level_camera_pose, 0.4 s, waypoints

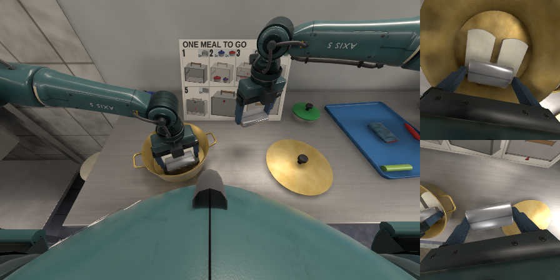R 131 322 347, 0 100 0, 94 0 35, 88. L -99 426 256, 0 100 0, 93 0 37, 101. Base. Head 0 52. Camera 473, 0 79 62, 100 0 0
R533581337500600500594500535088 L475606314500600500593500537101 B500500500 E500500

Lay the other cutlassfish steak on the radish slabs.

R533580337500600500594500535085 L475595314500600500593500537097
